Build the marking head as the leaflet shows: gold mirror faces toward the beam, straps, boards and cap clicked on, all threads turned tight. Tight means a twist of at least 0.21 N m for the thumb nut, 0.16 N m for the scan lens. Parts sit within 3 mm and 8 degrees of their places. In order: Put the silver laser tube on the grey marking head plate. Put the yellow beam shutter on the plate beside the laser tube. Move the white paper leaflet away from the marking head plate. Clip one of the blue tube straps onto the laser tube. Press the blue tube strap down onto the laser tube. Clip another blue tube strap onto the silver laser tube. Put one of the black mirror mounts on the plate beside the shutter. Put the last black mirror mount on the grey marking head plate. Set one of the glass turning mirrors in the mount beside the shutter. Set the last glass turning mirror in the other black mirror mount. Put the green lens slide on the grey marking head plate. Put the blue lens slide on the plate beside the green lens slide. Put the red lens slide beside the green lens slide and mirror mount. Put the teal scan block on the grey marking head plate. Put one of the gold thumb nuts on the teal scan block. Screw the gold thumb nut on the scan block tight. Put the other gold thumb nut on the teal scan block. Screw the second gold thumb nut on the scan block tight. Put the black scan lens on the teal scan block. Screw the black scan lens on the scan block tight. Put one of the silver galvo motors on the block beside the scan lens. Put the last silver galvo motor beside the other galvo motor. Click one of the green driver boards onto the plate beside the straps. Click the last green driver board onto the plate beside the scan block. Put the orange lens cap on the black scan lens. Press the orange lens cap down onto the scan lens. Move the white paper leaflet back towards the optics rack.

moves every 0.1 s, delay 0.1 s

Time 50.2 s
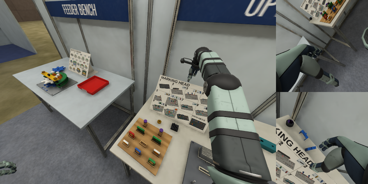C540 R590595399490598483550520584050t512508604i520571605m505571605r492534556e566547312 L370621266500600500434500425081t513510603i518411604m503411605r489410602e379574195 E487540

hold
R500499498
R500500498
R499508495
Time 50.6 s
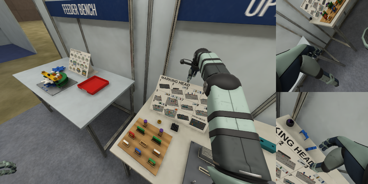C540 R590595398490598483550519584050t512508604i520571605m505571605r492534556e566547312 L370621266500600500434500425081t513510603i518411604m503411605r489410602e379574195 E487540

R497518491500501500500
R494522488
R493521487
R496514490
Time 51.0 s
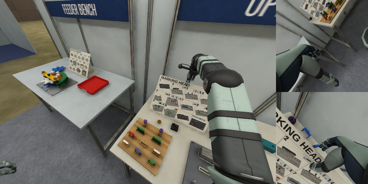C540 R588603395490598483551519584050t512508604i520571605m505571605r492534556e564542310 L370621266500600500434500425081t513510603i518411604m503411605r489410602e379574195 E487540

R499505495
hold
hold
hold
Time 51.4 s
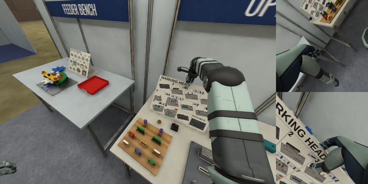C540 R587605394490598483551519584050t512508604i520571605m505571605r492534556e562540309 L370621266500600500434500425081t513510603i518411604m503410605r489410602e379574195 E487540

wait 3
Rt500503500i500497500m500497500
R502500499t500506500i500495500m500495500
Ri500495500m500495500
Rt500505500i500495500m500495500
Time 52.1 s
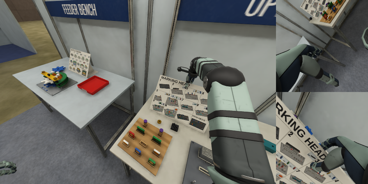C540 R587605394490598483551519584043t512512604i520567605m505568605r492534556e562540309 L370621266500600500434500425081t513510603i518411604m503410605r489410602e379574195 E487540

Rt500504500i500495500m500495500
Rt500504500i500495500m500495500
Rt500504500i500495500m500495500
Rt500504500i500495500m500495500
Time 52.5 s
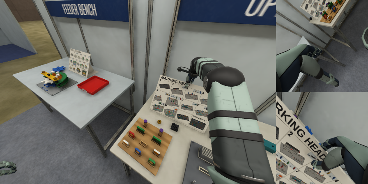C540 R587605394490598483551519584032t513516604i520561605m505561605r492534556e562540309 L370621266500600500434500425081t513510603i518411604m503410605r489410602e379574195 E487540

Rt500504500i500495500m500495500
Rt500504500i500495500m500495500
Rt500504500i500495500m500495500
Rt500504500i500495500m500495500
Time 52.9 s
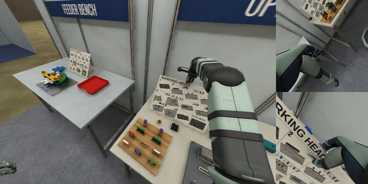C540 R587605394490598483551519584022t513521604i520555605m505555605r492534556e562540309 L370621266500600500434500425081t513510603i518411604m503410605r489410602e379574195 E487540

Rt500504500i500495500m500495500
Rt500504500i500495500m500495500
Rt500504500i500495500m500495500
Rt500505500i500495500m500494500
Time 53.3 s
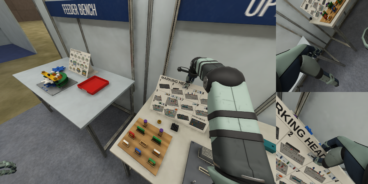C540 R587605394490598483551519584011t513526604i520549605m505549606r492534556e562540309 L370621266500600500434500425081t513510603i518411604m503411605r489410602e379574195 E487540

Rt500505500i500494500m500494500
Rt500505500
Rt500502500m500499500r500500499
Rt501511496i499494497m500495497
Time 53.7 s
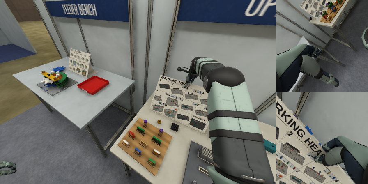C540 R587605394490598483551519584002t513529605i520544606m505543606r492534556e562540309 L370621266500600500434500425081t513510603i518411604m503411605r489410602e379574195 E487540

Rt503523489i497488494m499489493r500500497
Rt504533481i495484491m498485489
Rt504531483i495485492m498485490r500500497
Ri494484492m498484490
Rr500500498
Rr500500498
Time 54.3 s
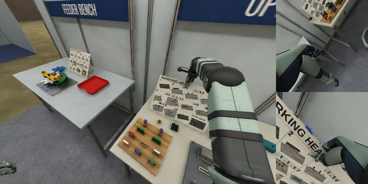C540 R587605394490598483551520584000t513533604i521542605m505542605r492534552e562540309 L370621266500600500434500425081t513510603i518411604m503411605r489410602e379574195 E487540

hold
Rr500500498
R499498496
R497496491
R494494487r500501498
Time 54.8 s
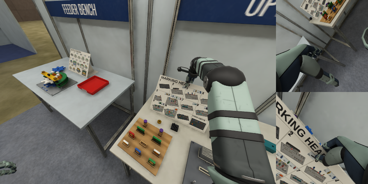C540 R587605393490598483551520584000t513533604i521542605m505542605r492534549e562540309 L370621266500600500434500425081t513510603i518411604m503411605r489410602e379574195 E487540

R493494485
R493493484
R494493484
R494492485r500501499
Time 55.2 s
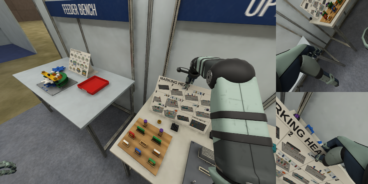C540 R584602387490598483551519584000t513533604i521542605m505542605r492535547e559533305 L370621266500600500434500425081t513510603i518411604m503411605r489410602e379574195 E487540

R494492486
R493492486
R493492486
R493491485
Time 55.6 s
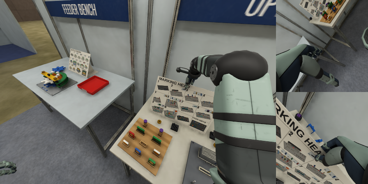C540 R581600381490598484551519584000t513532604i521542605m505542605r492536547e556527300 L370621266500600500434500425081t513510603i518411604m503411605r489410602e379574195 E487540

R493490484
R494488485
R496481490
R499472495
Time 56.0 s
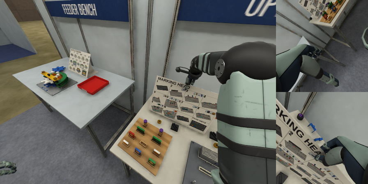C540 R578596375490598484551519584000t513532604i521541605m505542605r492536547e554521294 L370621266500600500434500425081t513510603i518411604m503411605r489410602e379574195 E487540

R501463498
R502458499
R502455499
R502457499
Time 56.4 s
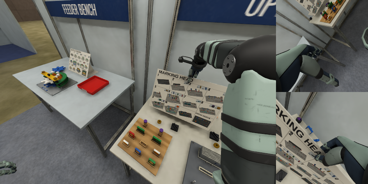C540 R577580375490598484551519584000t513532604i521541605m505542605r492536547e553518290 L370621266500600500434500425081t513510603i518411604m503411605r489410602e379574195 E487540

R501467500
R501479500t505531482i494484491
R502490499
hold
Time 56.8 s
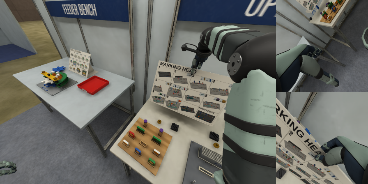C540 R577568375490598483551519584000t513532604i520541605m505542605r492536547e554516289 L370621266500600500434500425081t513510603i518411604m503411605r489410602e379574195 E487540

hold
R501499499
B499499499
B497494496
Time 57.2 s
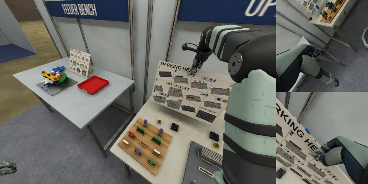C540 R577568375490598483551519584000t513532604i520541605m505542605r492536547e554516288 L370621266500600500434500425081t513510603i518411604m503411605r489410602e379574195 E487540

B494487492
B490479487
B486471481
B483464476
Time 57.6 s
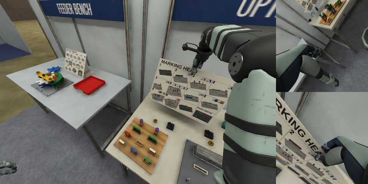C540 R578568375490598483551519584000t513532604i520541605m505542605r492536547e554516289 L371622266501600500434500425081t513510603i518411604m503411605r489410602e380574194 E487540

B479458472
B476452468
B474447465
B472443462
